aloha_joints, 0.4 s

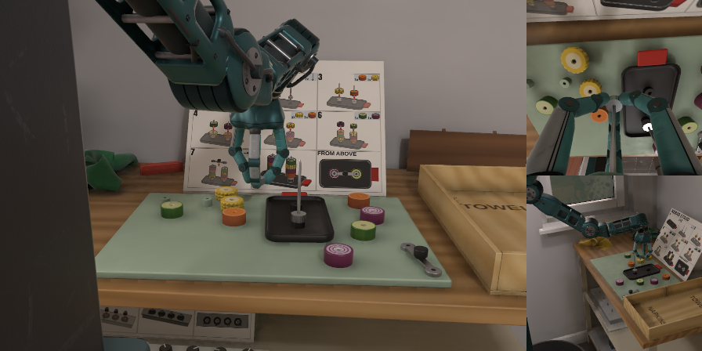R joints 21 46 56 39 -91 108, 618 -133 75, 0 0 -100, -56 -83 0, 19, tips 0 -17 152, 15 9 152, -16 9 152. Torso joints 702. Camera -232 -166 331, 96 3 -28, 3 -100 0
[0.368, 0.809, 0.970, 0.679, -1.589, 1.880, 0.13, 0.000, -0.017, 0.152, 0.015, 0.009, 0.152, -0.016, 0.009, 0.152, 0.702]

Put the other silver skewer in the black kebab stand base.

[0.463, 0.886, 0.812, 0.697, -1.615, 1.709, 0.03, 0.000, -0.001, 0.144, -0.005, -0.003, 0.139, 0.004, -0.004, 0.140, 0.702]
